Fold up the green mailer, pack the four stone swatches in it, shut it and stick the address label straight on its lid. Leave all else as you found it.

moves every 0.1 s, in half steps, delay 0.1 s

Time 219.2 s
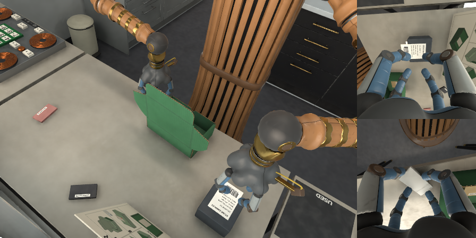C551 R492714452500600500498500400085t500447679i533500679m500552679r468500679e417618519 L557670322500600500511500401050t500535679i534500679m500466678r466500679e658609345

R501496504
hold
hold
R500474502
R500448500
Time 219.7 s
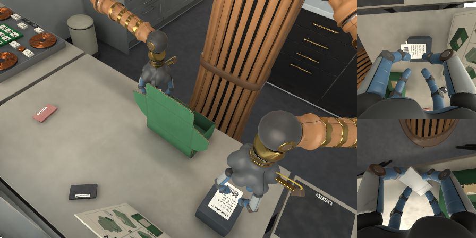C551 R492711452500600500497500400085t500447679i533500679m500552679r468500679e417617520 L557671322500600500511500401050t500535679i534500679m500466678r466500679e658609345

R502430498500498500500
R505426493500494500500
R512432476500494500500
R519444458500494502500
R529460444500494502500
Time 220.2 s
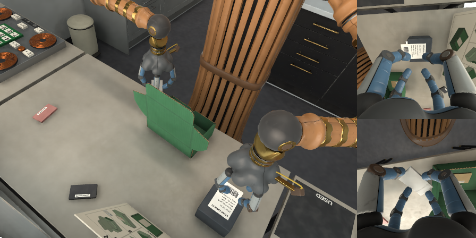C551 R494693446500600500502500400085t500447679i533500679m500552679r468500679e414611511 L557670322500600500511500401050t500535679i534500679m500466678r466500679e658609345

R538476437500494500500e510512403
R543488434500494500500
R544494436500494500500
R545502433
R545508431498496500500i492500497r510500496
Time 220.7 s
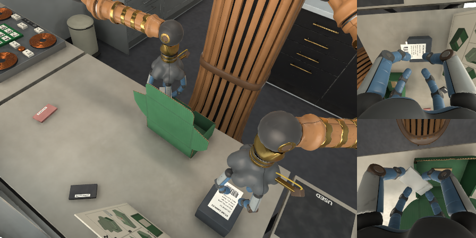C551 R506690428500600501506501400085t500447679i533500679m500552679r468500679e420617485 L557671322500600500511500401050t500535679i534500679m500466678r466500679e658609345

R547514433498494500500
R546520437e536516425
R543528446498496498500
R539538457
R526550475
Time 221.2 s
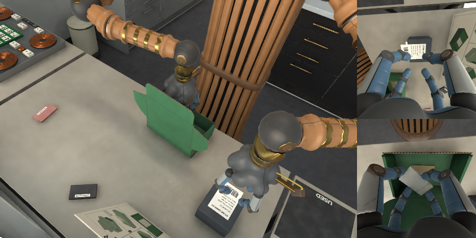C551 R518698411500600501510501401085t500447679i533500679m500552679r468500679e430623466 L557671322500600500511500401050t500535679i534500679m500466678r466500679e658609345

R511558492498498500500
R500556502
R497548505
R496536503e503508506
R500526500e502504502
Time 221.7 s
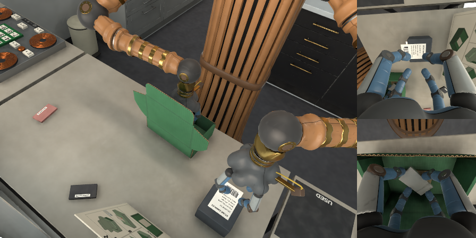C551 R519712410500600501511501401085t500447679i533500679m500552679r468500679e434628466 L557671322500600500511500401050t500535679i534500679m500466678r466500679e658609345

R500520500e502506502
R502514502e502506502
R500506502
Rt500504499i494500498m500494498r507500497
Rt500501499i498500499m500498499r503500499
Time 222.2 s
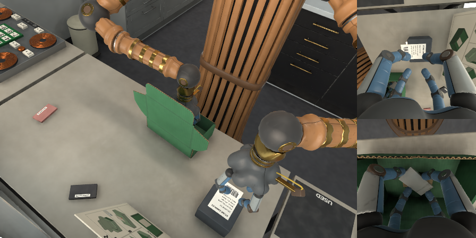C551 R520715409500600500511500401085t500447679i533499679m500552678r468500679e434629466 L557671322500600500511500401050t500535679i534500679m500466678r466500679e658609345

Rt500499500i501500500m500501500r499500500
Rt500499500i501500500m500501500
Rt500498500i502500500m500502500r498500500
Rt500498500i502500500m500503500r497500500
Rt500494500i508500500m500506500r492500500
Rt500489500i521500499m500511500r482500499
Rt500491500i530501499m500508500r478500500
Rt500496500i522501499m500504500r481500500
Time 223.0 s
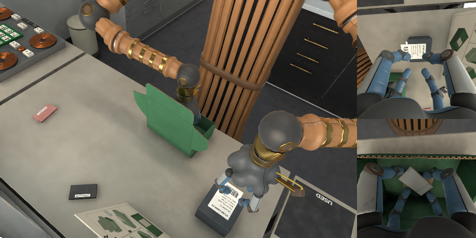C551 R520715409500600500511500401104t500437679i547499678m500561678r456500679e434629467 L557671322500600500511500401050t500535679i534500679m500466678r466500679e658609345

Rt500502500i509500500m500499500
Rt500504501i499500501m500497501
Rt500504500
Rt500503500m500498500
hold
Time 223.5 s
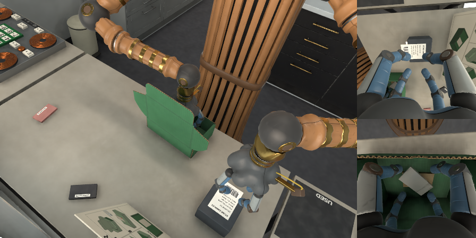C551 R520715409500600500511500401102t500439679i560500679m500561679r441500679e434629467 L557671322500600500511500401050t500535679i534500679m500466678r466500679e658609345

R498492502
R501454504
R501414506
R495406517500502500500e477464498
R483416533500504500500e472464513
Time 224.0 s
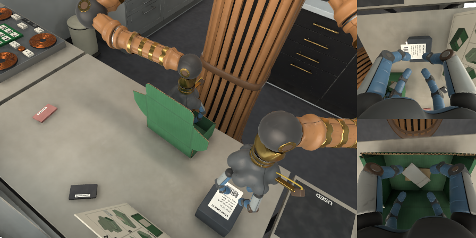C551 R519700410500600500511500401100t500440679i560500679m500560679r441500679e431624466 L557671322500600500511500401050t500535679i534500679m500466678r466500679e658609345

R469430554500506500500e462468539
R457440570500506500500r499500500e458470560
R448444574502508500500e454466575
R441444571502510500500
R434448564502510500500
